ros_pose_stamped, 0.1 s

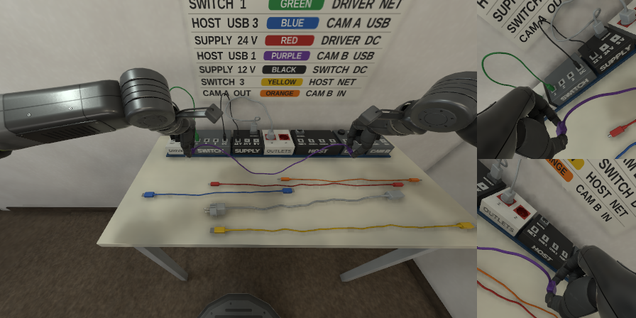R 515 -335 154, 0 -6 -100, 100 0 0, 4, tips 15 34 124, 16 62 126, 7 44 66, -10 42 58, -21 41 52. L 512 142 157, -1 7 -100, -100 -1 1, 4, tips 15 -34 124, 15 -62 125, 7 -44 65, -10 -42 59, -22 -41 53. Base. Head 0 35. Camera 165 0 465, 71 0 -70, 0 -100 0
right_pose: {position: {x: 0.5151, y: -0.3355, z: 0.1542}, orientation: {x: 0.707, y: 0.707, z: -0.020, w: 0.024}}
right_gripper: {position: 0.0037}
right_thumb: {thumb_x: 0.0153, thumb_y: 0.0341, thumb_z: 0.1242}
right_index: {index_x: 0.0156, index_y: 0.0619, index_z: 0.1257}
right_middle: {middle_x: 0.0065, middle_y: 0.0438, middle_z: 0.0655}
right_ring: {ring_x: -0.0097, ring_y: 0.0420, ring_z: 0.0576}
right_little: {little_x: -0.0212, little_y: 0.0407, little_z: 0.0523}
left_pose: {position: {x: 0.5122, y: 0.1420, z: 0.1565}, orientation: {x: -0.709, y: 0.704, z: 0.027, w: 0.020}}
left_gripper: {position: 0.0044}
left_thumb: {thumb_x: 0.0148, thumb_y: -0.0336, thumb_z: 0.1238}
left_index: {index_x: 0.0154, index_y: -0.0620, index_z: 0.1249}
left_middle: {middle_x: 0.0066, middle_y: -0.0438, middle_z: 0.0654}
left_ring: {ring_x: -0.0097, ring_y: -0.0423, ring_z: 0.0588}
left_little: {little_x: -0.0216, little_y: -0.0409, little_z: 0.0533}
base: {forward: 0.0000, left: 0.0000, turn_left: 0.000}
head: {pan: 0.002, tilt: 0.611}

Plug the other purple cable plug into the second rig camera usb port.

right_pose: {position: {x: 0.5151, y: -0.3337, z: 0.1549}, orientation: {x: 0.707, y: 0.707, z: -0.021, w: 0.024}}
right_gripper: {position: 0.0000}
right_thumb: {thumb_x: 0.0160, thumb_y: 0.0410, thumb_z: 0.1222}
right_index: {index_x: 0.0163, index_y: 0.0551, index_z: 0.1238}
right_middle: {middle_x: 0.0065, middle_y: 0.0439, middle_z: 0.0658}
right_ring: {ring_x: -0.0099, ring_y: 0.0420, ring_z: 0.0576}
right_little: {little_x: -0.0214, little_y: 0.0416, little_z: 0.0517}
left_pose: {position: {x: 0.5122, y: 0.1438, z: 0.1564}, orientation: {x: -0.709, y: 0.704, z: 0.026, w: 0.019}}
left_gripper: {position: 0.0000}
left_thumb: {thumb_x: 0.0146, thumb_y: -0.0378, thumb_z: 0.1226}
left_index: {index_x: 0.0158, index_y: -0.0578, index_z: 0.1237}
left_middle: {middle_x: 0.0065, middle_y: -0.0439, middle_z: 0.0656}
left_little: {little_x: -0.0213, little_y: -0.0410, little_z: 0.0534}
base: {forward: 0.0000, left: -0.0506, turn_left: -0.002}
